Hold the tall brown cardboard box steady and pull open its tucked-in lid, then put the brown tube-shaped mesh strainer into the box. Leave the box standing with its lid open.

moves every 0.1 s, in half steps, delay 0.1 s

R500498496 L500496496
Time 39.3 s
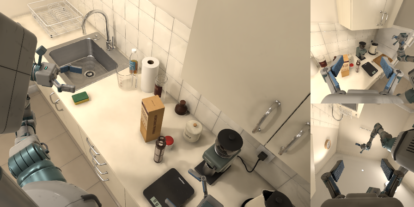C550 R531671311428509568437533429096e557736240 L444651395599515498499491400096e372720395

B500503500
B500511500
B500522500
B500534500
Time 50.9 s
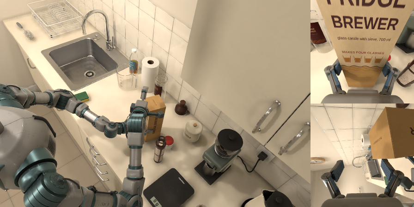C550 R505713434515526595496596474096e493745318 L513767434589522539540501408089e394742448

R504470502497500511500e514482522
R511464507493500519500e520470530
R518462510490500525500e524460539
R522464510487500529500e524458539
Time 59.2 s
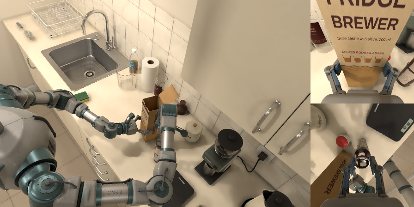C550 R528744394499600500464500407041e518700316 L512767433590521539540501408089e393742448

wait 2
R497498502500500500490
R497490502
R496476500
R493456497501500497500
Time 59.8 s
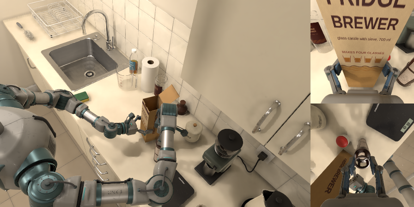C550 R528743395499600500464499407040e518700316 L512767433590521539540501408089e393742448

R488436496504500495500
R477426493509500492500
R470426490512500488500
R469438488511500487500
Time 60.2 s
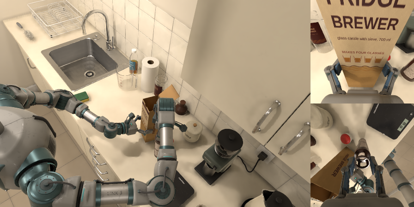C550 R525730394504600505463506407040e519695314 L512767433590521539540501408089e393742448

R476456491508500490500
R485474495504500495500
R493488500502500499500
hold
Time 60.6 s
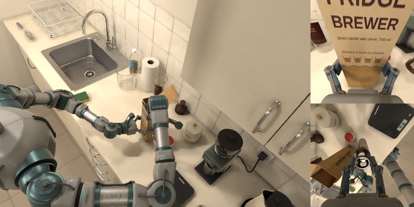C550 R522722392510599510464513408040e519692310 L512767433590521539540501408089e393742448

hold
hold
R492476498503500498500e501482495
R485452495506500494500e503466489
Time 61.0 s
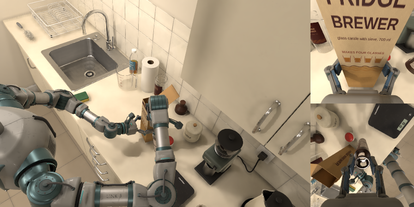C550 R522722392510599511464514408040e519692310 L512767433590521539540501408089e393742448

R478424490509500492500e503452489
R474406488511500491500e500438481
R471394487511500491500e498436489
R472394489511500491500e495436489
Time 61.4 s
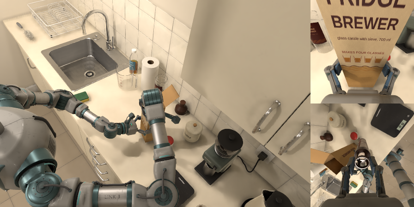C550 R518706390516597518465523409040e520681306 L512767433590521539540501408089e393742448

R472394496513500490500e491430494
R473396502511500491500e487428498
R473394514510498494500e486432511
R475398525510498494500e483436527
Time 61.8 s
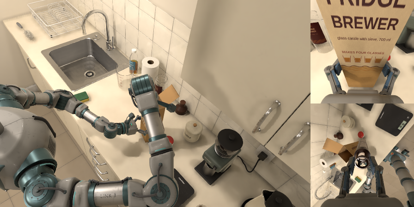C550 R513683389523594526467533411040e518666304 L512767433590521539540501408089e393742448

R478412549508500498500e478434541
R481432572505500501500e476442564
R483458592501498506500e477462585
R487484602498498508500
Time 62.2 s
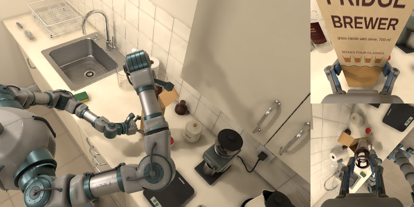C550 R509666401522593530468536413040e513652313 L512767433590521539540501408089e393742448

R495514599496500509500
R501538586492500510500
R508562563489500509500
R514582543486500508500
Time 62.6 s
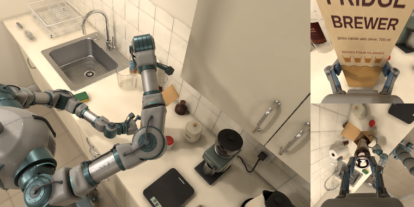C550 R508671421514596524465528410040e508650332 L512767433590521539540501408089e393742448

R518592529486500508500
R518592526486500508500
R517590527485500509500
R515588528485500509500
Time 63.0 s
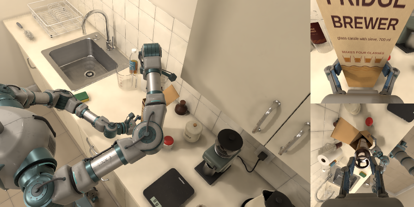C550 R512691428508599514464515408040e507659342 L512767433590521539540501408089e393742448

R515586528486500508500
R516584526486500508500
R511568519490500506500
R507548512493500504500
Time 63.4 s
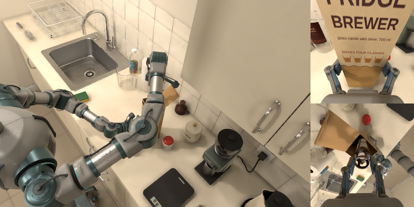C550 R516710434500600502463502407040e503667353 L512767433590521539540501408089e393742448

R503524505
hold
hold
hold
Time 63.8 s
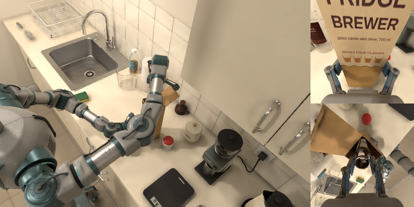C550 R517715435499600500463500407040e501671357 L512767433590521539540501408089e393742448

hold
hold
R498496497
hold
hold
R498498497
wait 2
R496516498
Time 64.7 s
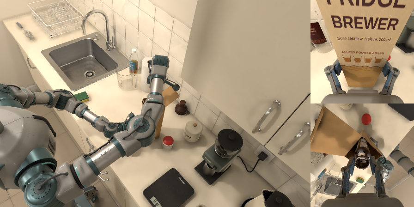C550 R517715435499600500463500407040e502671356 L512767433590521539540501408089e393742448

R496536498
R496552498
R497560495
R498562497
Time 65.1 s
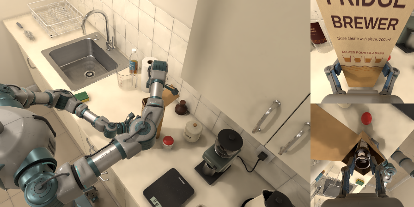C550 R517723435499600500463500407040e503675356 L512767433590521539540501408089e393742448

R498558497
R496556498
R498552497500500500500
R498540497
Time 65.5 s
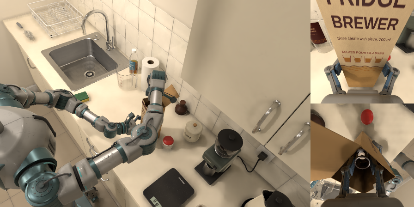C550 R516737435498600500463500407040e504682355 L512767433590521539540501408089e393742448

R499526498
R497516499
R496512498
R496506498
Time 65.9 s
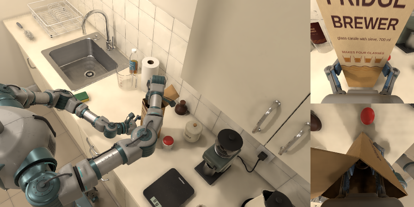C550 R517743435498600500464499407040e504685355 L512767433590521539540501408089e393742448

hold
hold
R499498498499500498514
R499498498499500498506
R499498498500500500500
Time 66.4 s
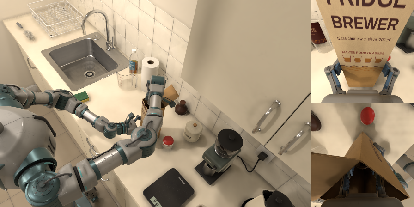C550 R516743435499600500464499407040e504686355 L512767433590521539540501408089e393742448

R498494497
R498480497
R499460498
R496440498
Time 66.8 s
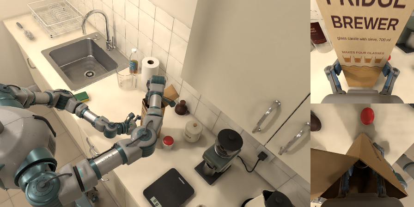C550 R516742435499600500463499407047e504685355 L512767433590521539540501408089e393742448

R496424498
R496414498
R497410499
R497422499
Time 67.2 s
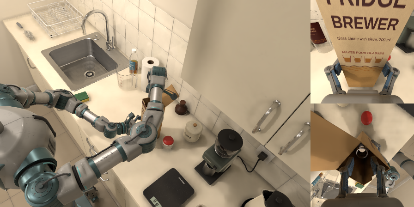C550 R516727435499600500463500407047e504678355 L512767433590521539540501408089e393742448

R498444497
R498470497
hold
hold
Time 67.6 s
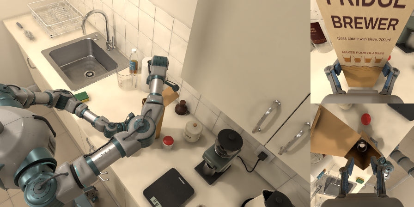C550 R517715435499600500463499407047e502671356 L512767433590521539540501408089e393742448

hold
R498488492503500498540 L499498498500500500514
R498476485506500494540
R498464473511500491540
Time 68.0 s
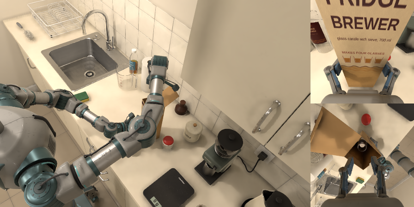C550 R517714434500600501463501407055e503671355 L512767434590521539540501408093e393742448

R496458463516500488534 L495496496
R498458450518500484500 L483494492
R498464443518500484500 L470494485
R498472438519500486500 L457492479
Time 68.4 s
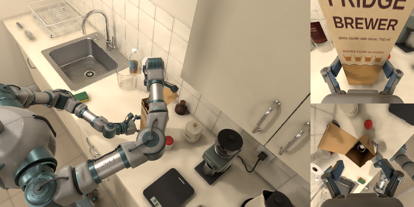C550 R517706426511599513464516408096e510668342 L510767433590522539540501408096e392742448

R497480437519500486500 L448490476
R498486438518500487500 L439488474
R499488444514500489500 L434488472
R497490457511500491500 L444490478
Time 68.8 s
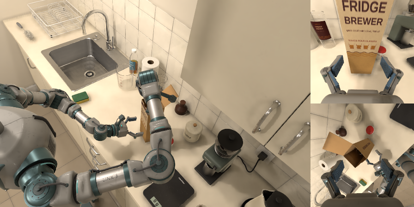C550 R517702413521594527467533412096e516667323 L498766427590522539540501408096e385744450

R495492473509500495500 L462494483e483502506
R497496488 L480496494
hold
hold
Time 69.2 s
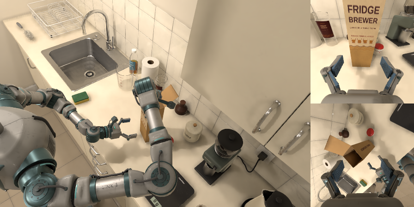C550 R516701408524591532469539413096e518668314 L491765424590522539540501408096e380745451

hold
hold
hold
hold
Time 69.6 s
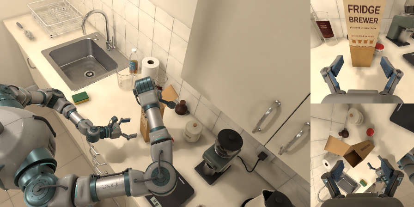C550 R517701408524592532468539413096e518668314 L492765424590522539540501408096e380745451

R496496500 L497496499
hold
hold
R497496499
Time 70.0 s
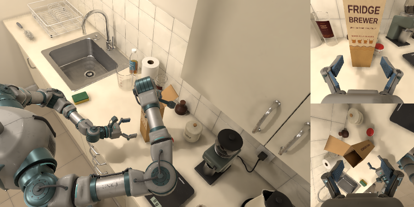C550 R516701408524592532468539413096e518668314 L491765424590522539540501408096e380745451

hold
hold
hold
hold
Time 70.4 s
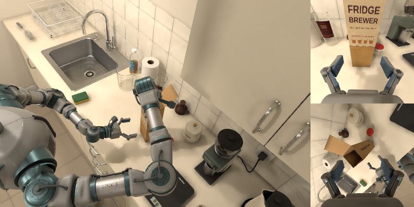C550 R516701408524592532468539413096e518668314 L491765424590522539540501408096e380745451

done
